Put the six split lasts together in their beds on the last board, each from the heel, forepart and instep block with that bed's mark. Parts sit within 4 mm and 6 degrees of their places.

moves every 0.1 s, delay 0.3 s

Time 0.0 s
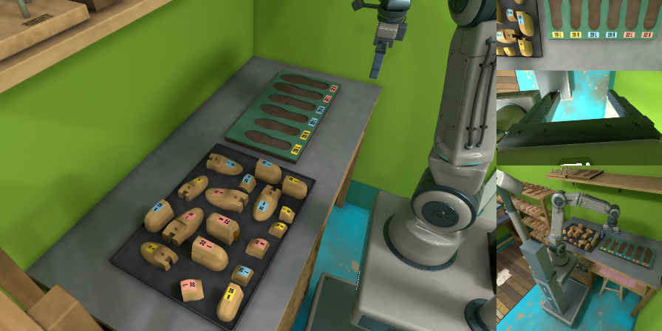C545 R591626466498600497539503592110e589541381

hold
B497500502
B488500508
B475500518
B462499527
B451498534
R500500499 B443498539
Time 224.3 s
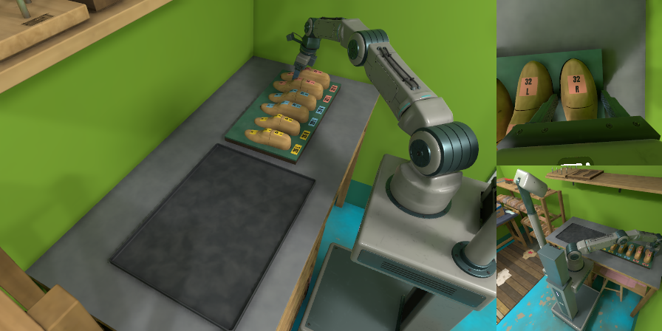C545 R553700575478597508545503589083e589615487

R500490500
R501477498
R503461491
R506453482
R511451469
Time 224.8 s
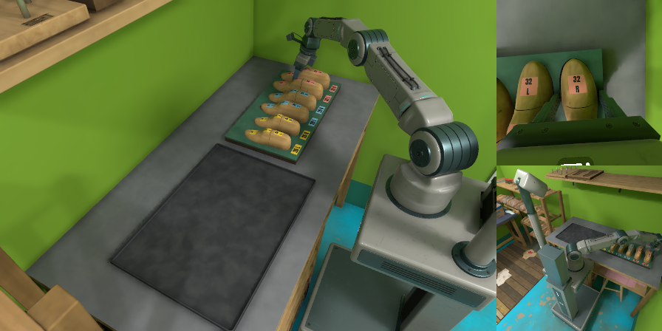C545 R553699575478597507545503589076e589615487

R516458457500500501500
R518469446
R518480441500500501500
R518490438
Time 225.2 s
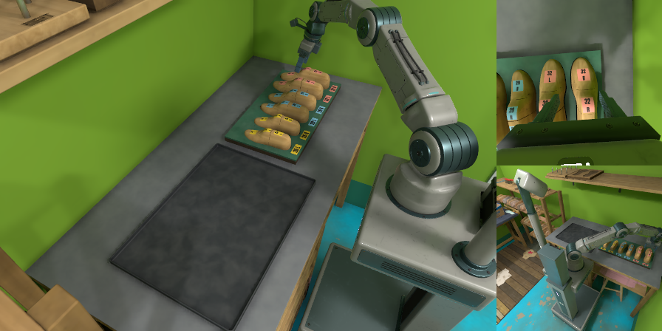C545 R555681568478597508545503589076e591593481

R519495437
R519498437500500501500
R519498440
R517499447
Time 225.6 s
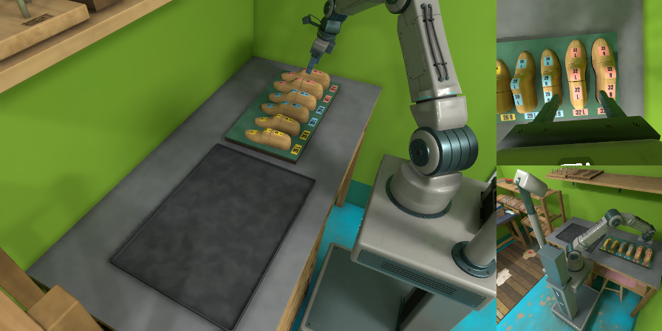C545 R562671545476597509545503589076e598567464

R514499457
R509500471
R506500483
R503500493
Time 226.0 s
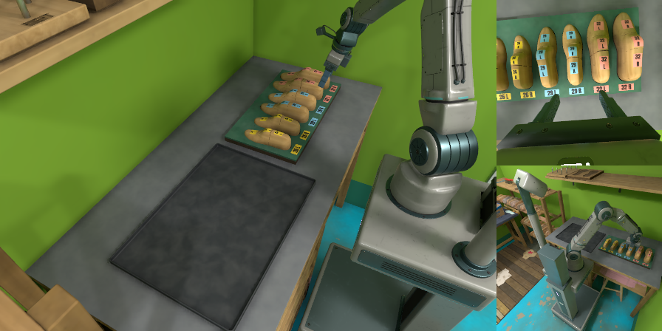C545 R570670520475596510546503589076e604552447

R501500498
hold
hold
hold
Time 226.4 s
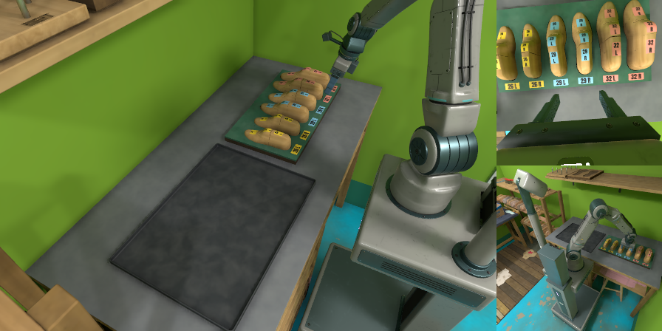C545 R573670511475596509546503589076e606549441

hold
hold
hold
hold
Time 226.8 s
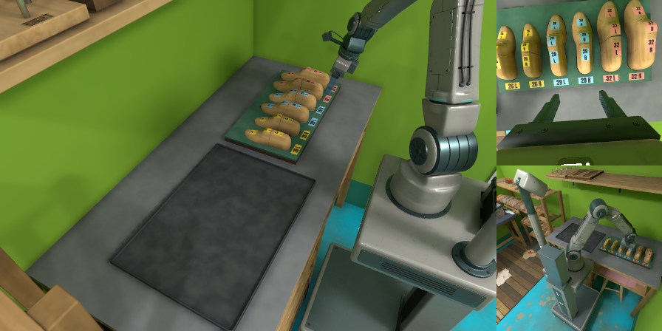C545 R573670511475596509545503589076e606549441

hold
hold
hold
